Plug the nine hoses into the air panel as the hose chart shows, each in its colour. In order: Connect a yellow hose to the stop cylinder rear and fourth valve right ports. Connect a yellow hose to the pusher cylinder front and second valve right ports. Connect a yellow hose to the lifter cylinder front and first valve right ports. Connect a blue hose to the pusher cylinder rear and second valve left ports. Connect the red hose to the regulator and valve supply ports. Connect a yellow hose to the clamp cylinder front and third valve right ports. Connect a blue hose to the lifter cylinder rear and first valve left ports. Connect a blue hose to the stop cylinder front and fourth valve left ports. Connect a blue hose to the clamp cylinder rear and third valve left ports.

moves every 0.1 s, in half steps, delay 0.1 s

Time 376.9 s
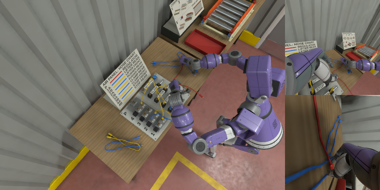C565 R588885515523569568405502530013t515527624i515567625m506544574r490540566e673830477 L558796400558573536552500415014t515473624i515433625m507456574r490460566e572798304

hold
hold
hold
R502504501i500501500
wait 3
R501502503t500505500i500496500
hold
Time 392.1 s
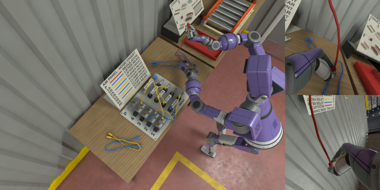C565 R573762494455448573415500447002t516535624i516560625m506545563r490544555e688788487 L587875502538549578591495459001t515465624i516441625m507455563r490458557e595842380

R504512491472502484500 L495450488502506505500e466472483
R504512488469502480500t501519493i504481492 L491456482499510502500
R504512487468504480500t500517494i503482493 L489458477497514501500
R505512485467504481500t501520492i504479491e503450486 L489462472497516501500
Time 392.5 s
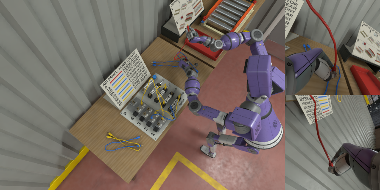C565 R574766493451469581414500448002t516535624i516560625m506545563r490544555e690782486 L586865500539550577589500455002t515465624i516441625m507455563r490457556e588838376

R506510483465504480500t503523491i503476490e501452485 L486462469496516503500
R508508484465504480500t504526489i504473488e501458485 L487464467496516503500
R505508485465504480500t506529487i504470485 L486462469496518503500
R505510485465504480500t506528487i504471485 L486464469495518502500
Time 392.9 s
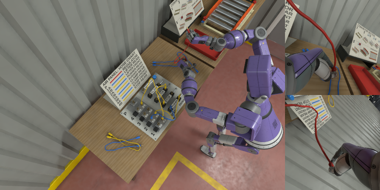C565 R575769490451496587413499451001t513536624i517560625m506545563r490544555e690773483 L584857493546552572584501445002t515465624i516441625m507455563r490457556e580828370

R505508485465506480500t507529487i505470485 L486462471496518503500
R505510485465506480500t507532485i506468483 L488464470496518503500
R505510485465504480500t507530486i506470484 L486464469496518503500
R504508487464504482500t506524490i504475489m500500499e488490492 L486462469496516503500e483422480
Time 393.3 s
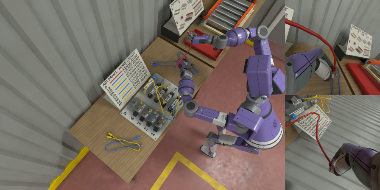C565 R576772486456524586411499454001t513536624i516560625m506545563r490544555e688767480 L582850486554555564576500435002t515465624i516441625m507455563r490457556e573815365

R504508487464504482500i504476489e482500496 L486464469496516503500
R504512488464504482500t506516495i503484494 L488464470496516503500
R504512488464504482500t505514495i501485494 L487464467497518501500
R504510488464504482500 L489464468497518501500
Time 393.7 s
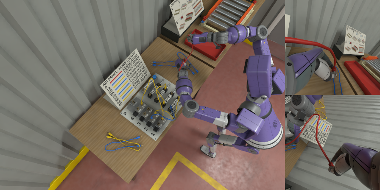C565 R577775483463551577410499457001t514536624i517560625m506545562r490544555e685766478 L579842480559558556568501427002t515465624i516441625m507455563r490457556e570804361

R505510489463504484500 L489464468496518503500
R505512489465504485500 L488464470496518503500
R505510489465506485500 L488466470498516504500
R503512490464506482500 L488464470498516504500
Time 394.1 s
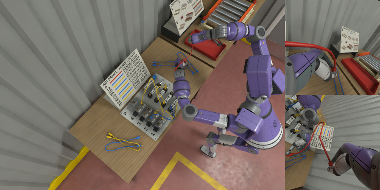C565 R579778480472573562409499460002t517536624i515560625m506545562r490544555e682765477 L576835473565560547559500419002t515465624i516441625m507455563r490457556e569807356

R504512488465504485500t500515495m500500501 L488464470498518504500
R504512491464504487500 L486464469498518504500
R504512491464504487500e483502494 L488466470498516504500e497484492
R503514490463504484500 L488464470498516504500
